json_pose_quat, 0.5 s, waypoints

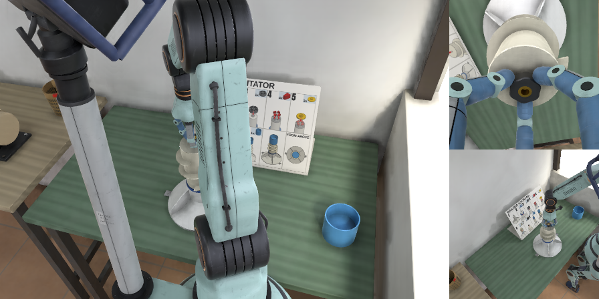R 313 211 282, 0 0 -100, -70 72 0, 26, tips 0 -20 146, 19 8 147, -19 12 146. Base. Camera -386 -148 976, 67 26 -69, 30 -95 -7
{"arm": {"position": [0.313, 0.211, 0.282], "rotation": [0.002, -0.377, 0.926, 0.000], "gripper": 0.026, "thumb": [0.000, -0.020, 0.146], "index": [0.019, 0.008, 0.147], "middle": [-0.019, 0.012, 0.146]}, "base": [0.000, 0.000, 0.000]}

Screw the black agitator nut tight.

{"arm": {"position": [0.314, 0.212, 0.282], "rotation": [0.001, 0.188, 0.982, -0.002], "gripper": 0.010, "thumb": [0.000, -0.005, 0.138], "index": [-0.005, -0.001, 0.133], "middle": [0.000, -0.001, 0.135]}}
